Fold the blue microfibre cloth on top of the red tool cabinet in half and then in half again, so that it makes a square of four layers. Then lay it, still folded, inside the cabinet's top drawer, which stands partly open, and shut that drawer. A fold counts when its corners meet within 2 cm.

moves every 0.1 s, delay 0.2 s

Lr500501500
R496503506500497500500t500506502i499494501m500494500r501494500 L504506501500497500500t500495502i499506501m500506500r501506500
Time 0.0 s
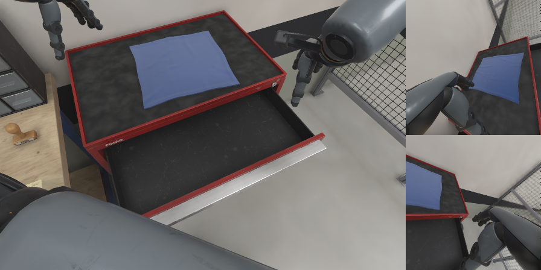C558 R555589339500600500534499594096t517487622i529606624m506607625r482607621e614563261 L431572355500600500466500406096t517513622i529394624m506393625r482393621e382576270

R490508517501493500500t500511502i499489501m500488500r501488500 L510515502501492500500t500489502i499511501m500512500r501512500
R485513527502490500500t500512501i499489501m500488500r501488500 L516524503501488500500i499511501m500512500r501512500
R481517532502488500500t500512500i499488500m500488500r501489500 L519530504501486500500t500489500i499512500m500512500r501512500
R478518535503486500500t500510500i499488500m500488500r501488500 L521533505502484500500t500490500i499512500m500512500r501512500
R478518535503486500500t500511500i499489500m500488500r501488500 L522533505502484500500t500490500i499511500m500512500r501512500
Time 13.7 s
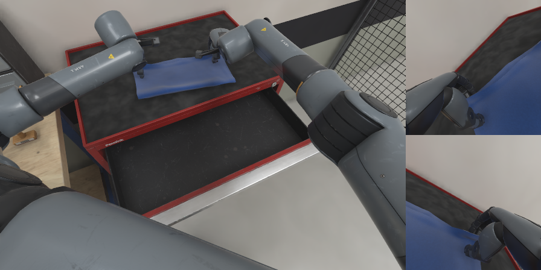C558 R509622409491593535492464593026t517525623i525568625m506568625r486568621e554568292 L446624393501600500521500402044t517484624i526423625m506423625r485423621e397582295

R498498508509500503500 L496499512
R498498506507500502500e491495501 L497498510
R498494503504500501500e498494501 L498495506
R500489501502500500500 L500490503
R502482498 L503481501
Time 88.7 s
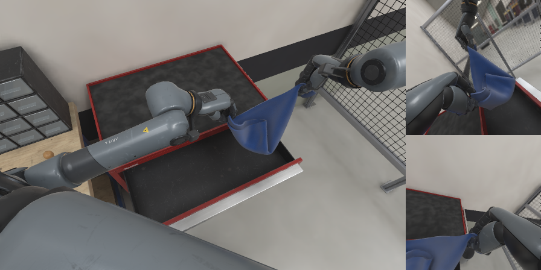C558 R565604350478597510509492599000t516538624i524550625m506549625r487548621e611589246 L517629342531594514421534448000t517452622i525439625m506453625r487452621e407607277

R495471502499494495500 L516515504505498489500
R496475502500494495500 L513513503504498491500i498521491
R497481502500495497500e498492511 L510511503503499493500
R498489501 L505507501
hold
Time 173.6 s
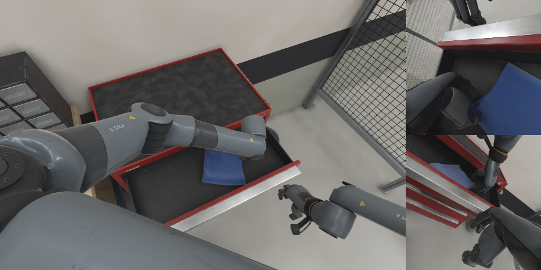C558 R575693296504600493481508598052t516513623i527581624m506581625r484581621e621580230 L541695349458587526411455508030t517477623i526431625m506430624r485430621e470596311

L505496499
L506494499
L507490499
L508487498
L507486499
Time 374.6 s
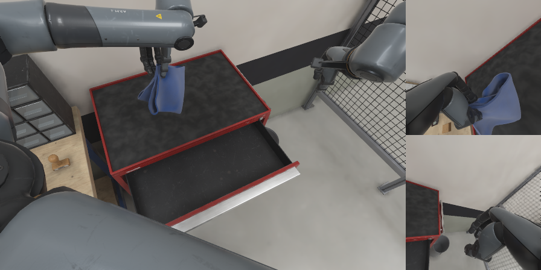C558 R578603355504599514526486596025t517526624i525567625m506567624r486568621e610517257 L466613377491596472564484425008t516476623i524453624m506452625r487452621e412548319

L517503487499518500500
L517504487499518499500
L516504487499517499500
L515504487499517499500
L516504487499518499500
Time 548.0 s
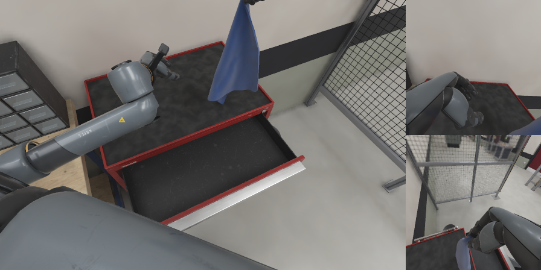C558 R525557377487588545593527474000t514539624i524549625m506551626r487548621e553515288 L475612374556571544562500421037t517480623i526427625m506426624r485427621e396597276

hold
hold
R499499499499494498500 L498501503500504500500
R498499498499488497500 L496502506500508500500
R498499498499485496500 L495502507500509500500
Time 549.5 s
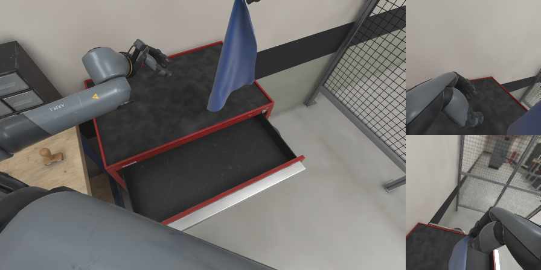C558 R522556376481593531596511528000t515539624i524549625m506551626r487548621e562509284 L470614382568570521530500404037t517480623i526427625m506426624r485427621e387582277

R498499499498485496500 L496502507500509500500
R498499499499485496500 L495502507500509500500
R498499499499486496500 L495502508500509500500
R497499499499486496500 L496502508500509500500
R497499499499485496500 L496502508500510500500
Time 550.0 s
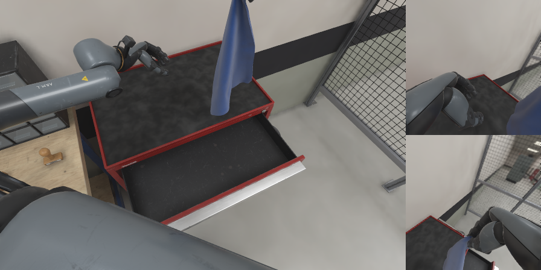C558 R521555375481595523585504553000t515539624i524550625m506551626r487548621e566508282 L468615385571570508512500401037t517480623i526427625m506426624r485427621e385570283

R498499499499485496500 L496502508500509500500
R499499499499485497500 L496502508500508500500e507484515
R498499498500485498500 L498503507499509500500e506502510
R498499498502485499500 L502503506499510500500
R498500498502485499500 L504502506500510500500
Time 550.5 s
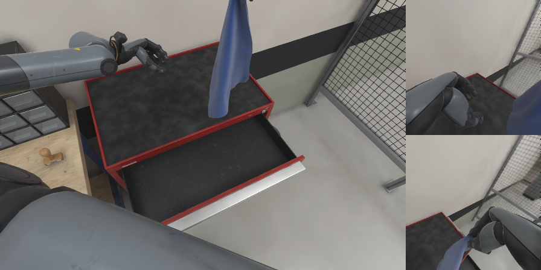C558 R520556374482597516567500574000t515539624i524550625m506551626r487548621e571508281 L466617389572569496495500400037t517480623i526427625m506426624r485427621e387557292

R498499498502485499500 L504502506500510499500
R499499498502485499500 L504503506499510499500
R499500498502485500500 L504504507499510499500
R499500498502485500500 L504503507500510500500
R499499499502485500500 L504503507500510500500
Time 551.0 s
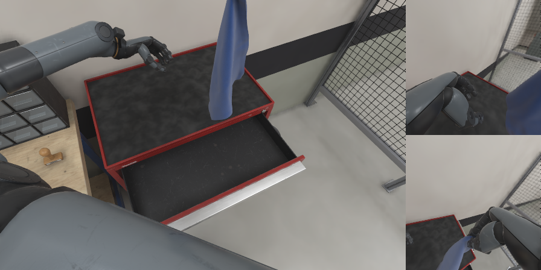C558 R519555373480597515543495590000t515539624i524550625m506551626r487548621e579509279 L468618392571568482476499403037t517480623i526427625m506426624r485427621e392567296

R499500499502485499500 L504503506499510499500
R498500498502485499500 L504504506499510499500
R498499498502485499500 L503503507500510499500
R499500498502484500500 L503503507500510499500
R499500498502484500500 L504503507499510499500
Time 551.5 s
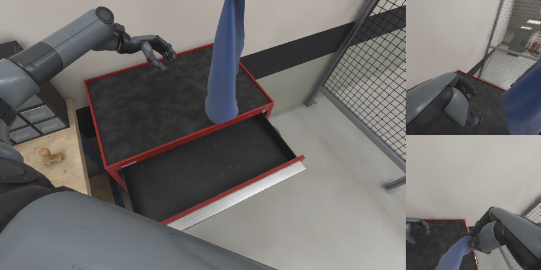C558 R518555373478597512516491598000t515539624i524550625m506551626r487548621e586513278 L470620396567566468457499410037t517480623i526427625m506426624r485427621e401575304

R499500499502485499500 L505503507499510500500
R498500499502485499500 L505503507500510500500
R498499499502485500500 L504503506500509500500
R499499498502485500500 L503503506500509499500
R499499498502486499500 L504503506500509499500
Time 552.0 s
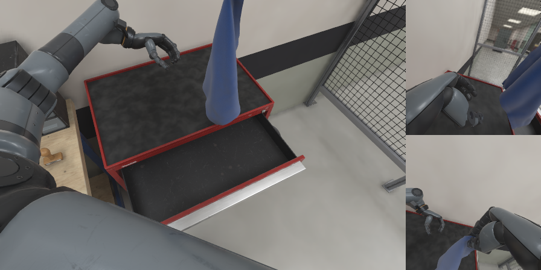C558 R517555372477597509487488598000t515539624i524550625m506551626r487548621e591519278 L472622399561565455441500419037t517480623i526427625m506426624r485427621e414578314

R499500499501491500500 L504501503499506500500
hold
hold
R498499498
hold
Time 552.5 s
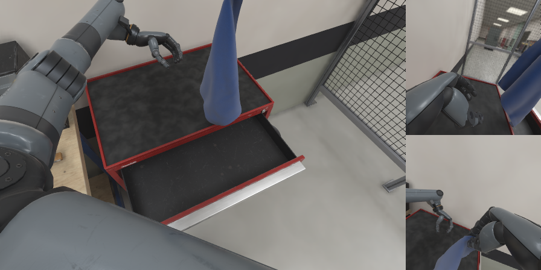C558 R516555371476597507471486595000t515539624i524550625m506551626r487548621e593525279 L473623401557564448433499426037t517480623i526427625m506426624r485427621e428574322

hold
hold
hold
hold
hold
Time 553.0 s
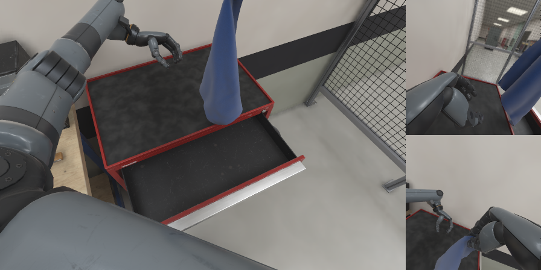C558 R516555371476597507471486595000t515539624i524550625m506551626r487548621e593525279 L473623401557564448433499426037t517480623i526427625m506426624r485427621e428574322

hold
hold
L500500500
hold
hold
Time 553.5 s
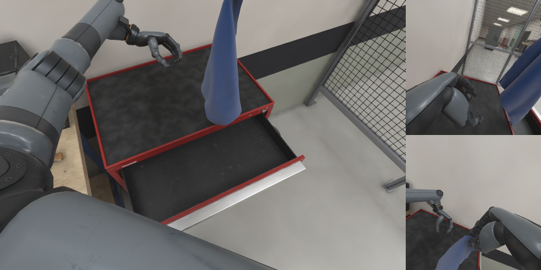C558 R516555371476597507471486595000t515539624i524550625m506551626r487548621e593525279 L473623401557564448433499426037t517480623i526427625m506426624r485427621e428574322

hold
hold
hold
hold
hold
hold
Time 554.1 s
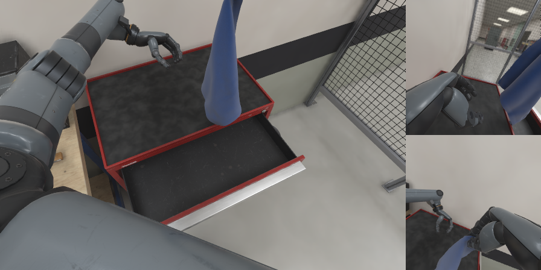C558 R516555371476597507471486595000t515539624i524550625m506551626r487548621e593525279 L473623401557564448433499426037t517480623i526427625m506426624r485427621e428574322

hold
hold
hold
hold
hold
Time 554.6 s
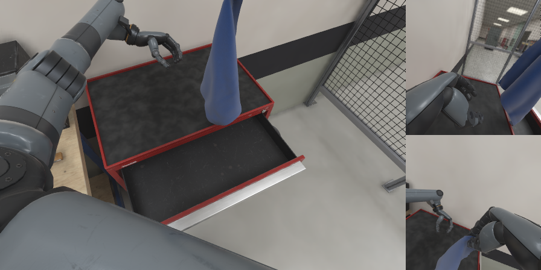C558 R516555371476597507471486595000t515539624i524550625m506551626r487548621e593525279 L473623401557564448433499426037t517480623i526427625m506426624r485427621e428574322

hold
hold
hold
hold
hold
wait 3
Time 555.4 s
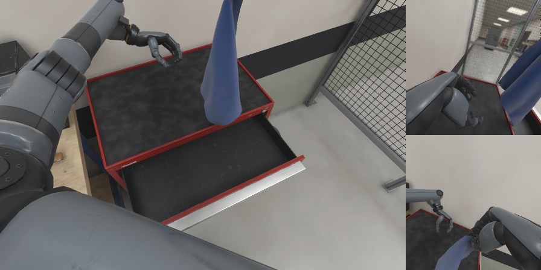C558 R516555371476597507471486595000t515539624i524550625m506551626r487548621e593525279 L473623401557564448433499426037t517480623i526427625m506426624r485427621e428574322

hold
hold
R499500496499498499500 L502500497500502500500
R497500492498496499500 L503500494501503499500
R496501488497495499500 L504500491501504499500
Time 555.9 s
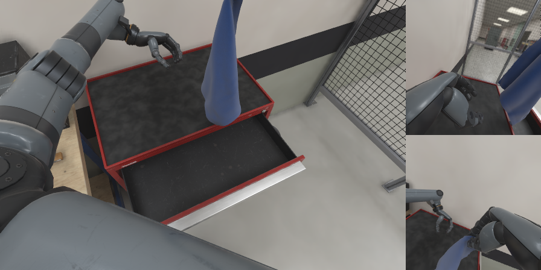C558 R516555371476597507471486595000t515539624i524550625m506551626r487548621e593525279 L473623401556564448433499426037t517480623i526427625m506426624r485427621e428574322

R495501485496495500500 L505500489500504499500
R494501483496494500500e503498497 L506499488500505499500
R494502483496493499500e502498498 L506500487500505499500
R494502482496493499500e502501499 L507499487500506499500
R494502482495493499500 L507500487500506499500
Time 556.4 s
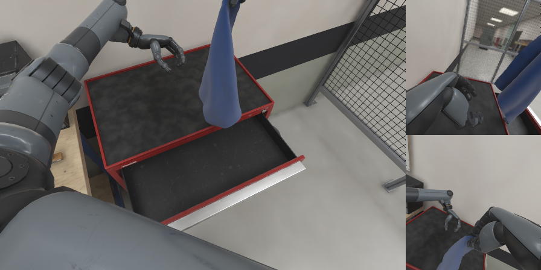C558 R514556364477597499462492592000t515539624i524550625m506551626r487548621e594525278 L476623395553564444427501432037t517480623i526427625m506426624r485427621e426577320

R494501483495494499500 L507499488500506499500
R493501483495493500500 L507499488500506499500
R494502482495493500500 L507500487500506498500
R494502482496493499500 L506500487500505498500
R494501481496493499500 L507500487500505499500
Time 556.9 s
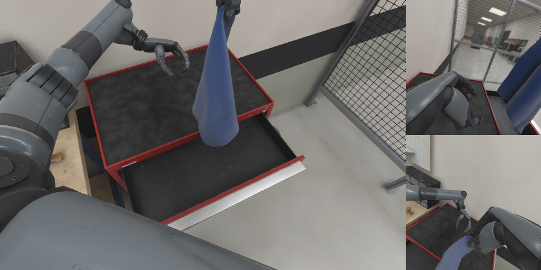C558 R510557354479597487450501587000t515539624i524550625m506551626r487548621e595526278 L479623388548563439420503440037t517480623i526427625m506426624r485427621e424579319

R493501482495493499500 L506500487500506499500
R494502483495494499500 L506499487500506499500
R494502484496494500500 L506499488500505499500e496499499
R495501486496494500500 L506500489500505499500
R495501487496495499500e499507503 L506500490500504499500
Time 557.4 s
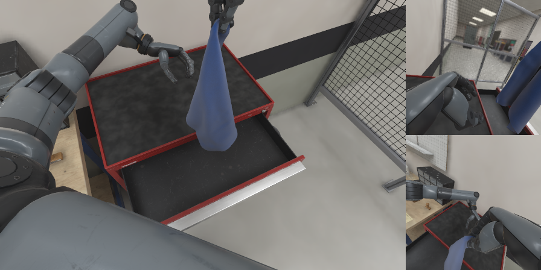C558 R507558344483596477440508580000t515539624i524550625m506550626r487548621e595527278 L483623381542562434414505449037t517480623i526427625m506426624r485427621e422581317

R496501488497495499500e498511505 L505500491500504499500
R496501489497496500500e499512504 L504500493500503499500
R497501491498497500500e499508503 L504500494500503499500
R497500493498497500500e499508503 L503500494
R499500495 L502499496500501500500
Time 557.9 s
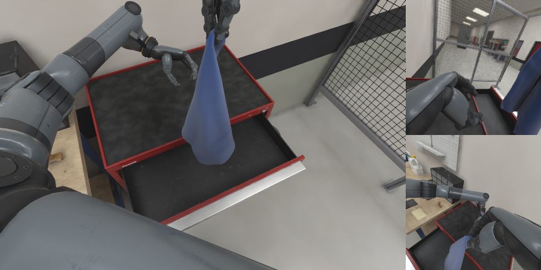C558 R505559337486595471434513574000t515539624i524550625m506550626r487548621e595531280 L485623376539562432411506455037t517480623i526427625m506426624r485427621e421581316

hold
hold
R500500500
L500500500
hold
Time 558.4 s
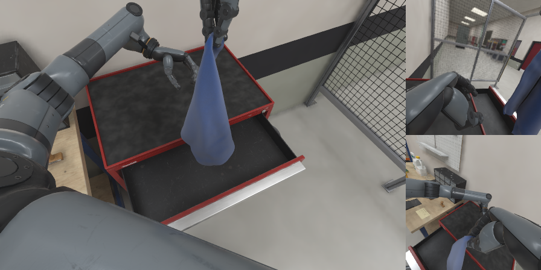C558 R504559335487594469432514572000t515539624i524550625m506550626r487548621e595533281 L486623375538562431410506457037t517480623i526427625m506426624r485427621e421581316

hold
hold
hold
hold
hold
